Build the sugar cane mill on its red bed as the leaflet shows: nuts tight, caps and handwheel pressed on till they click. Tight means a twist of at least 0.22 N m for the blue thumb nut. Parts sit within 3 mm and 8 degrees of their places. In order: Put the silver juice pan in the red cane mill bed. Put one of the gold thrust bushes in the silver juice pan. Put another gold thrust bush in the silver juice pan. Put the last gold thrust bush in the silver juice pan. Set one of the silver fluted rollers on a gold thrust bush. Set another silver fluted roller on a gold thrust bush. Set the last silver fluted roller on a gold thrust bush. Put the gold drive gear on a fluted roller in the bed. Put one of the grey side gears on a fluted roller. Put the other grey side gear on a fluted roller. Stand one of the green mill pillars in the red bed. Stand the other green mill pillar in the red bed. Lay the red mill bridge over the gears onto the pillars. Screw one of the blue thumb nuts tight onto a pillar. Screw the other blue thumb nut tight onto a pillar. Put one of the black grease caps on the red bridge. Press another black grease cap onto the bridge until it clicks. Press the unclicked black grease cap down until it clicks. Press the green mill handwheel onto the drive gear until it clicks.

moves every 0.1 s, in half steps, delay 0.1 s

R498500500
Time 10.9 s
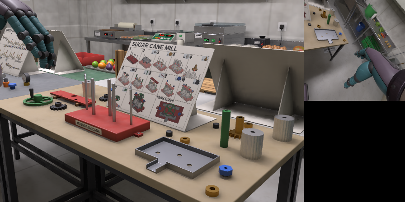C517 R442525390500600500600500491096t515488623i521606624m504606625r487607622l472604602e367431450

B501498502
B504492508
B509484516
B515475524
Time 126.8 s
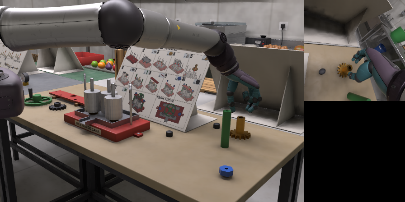C517 R573579486500600500598500518039t515520624i523574626m506574626r490541566l479540559e485512416

R498544500t500506501i500493500m500493500
R498528498t500512501i500487500m500487500
R498514500t500512500i500486499m500487499
Rt500506499i500493499m500494499
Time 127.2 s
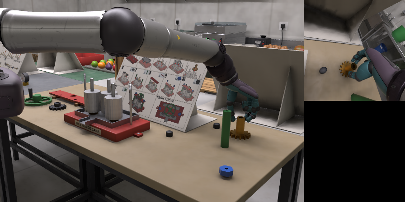C517 R573586486500600500598500518023t515527625i524565626m506566626r490541566l479540559e485515416

Rt500503499
Rt501510497i499496499m500495498r500500498l500500499
Rt501517495i499493498m500492497r500500497l500500497
Rt502519494i499492497m500491496
Rt501515496i499493498r500500497l501501498
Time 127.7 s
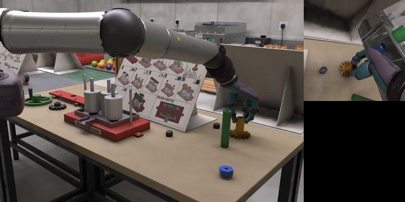C517 R573586486500600500598500518018t515530624i524562625m506564626r490541564l478540557e485515416

R496492498500498500500t501512497i499495499m499493498r500500497l501501498
R490480498m499493498l501501498
R476464498500494500500r500500497l500500498
R456448496500486498500i499494498m500492497l500500498
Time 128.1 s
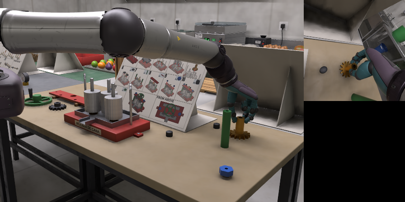C517 R572586486500600500598500519018t516530624i524562626m506564626r490541561l479541555e485514415

R430436494500478498500t501514495m500491496r500500497l500500498e484458438
R408430490500474500500t501516495i499493497m500490496l500501498e476454424
R390432490500474500500t501517495r500501498l500501498e470454420
R382436490500472500500e466454422
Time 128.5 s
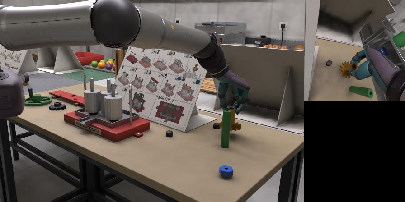C517 R561576485501600500595499530018t516530624i524562625m506564626r490541558l479541552e481506403

R376440494500472500500r499501499e464454430
R376442500500470502500e464456438
R376442508500468502500r499501499e464458446
R378442516500468502500e468462458
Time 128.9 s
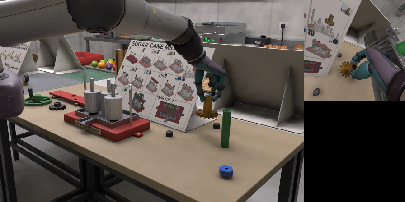C517 R540566485501600500589499546017t516530624i524561625m506564626r490542557l478542551e475498391

R380442524500468502500e472464468
R382442530500468502500e476464478
R382442536500470502500e482466488
R384442542500470500500e486468496
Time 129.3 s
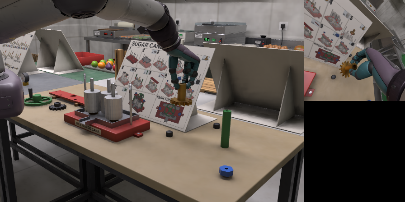C517 R521557489501600500579499561017t516530624i524561625m506564626r490542556l478542551e470492386

R384442546500470500500e492472504
R386442548500468502500
R388442546500468502500
R388442546500470502500e500474520
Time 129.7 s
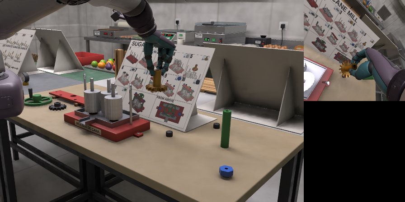C517 R502548496500600500567499574017t516530624i524561625m506564626r490542556l478542551e469487387

R386444546500470500500
R384446548500470500500
R386456548500468500500e510480534
R390472546500466502500e516492536
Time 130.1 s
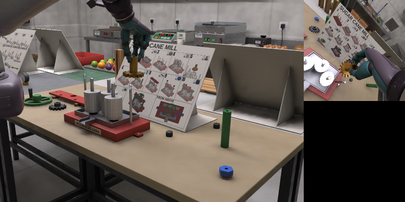C517 R483539504501600500553500585017t516530624i524561625m506564626r490542556l478542551e469482391

R404500540500468502500e520504536
R428528528e518506532
R454542516e516508524
R476542508
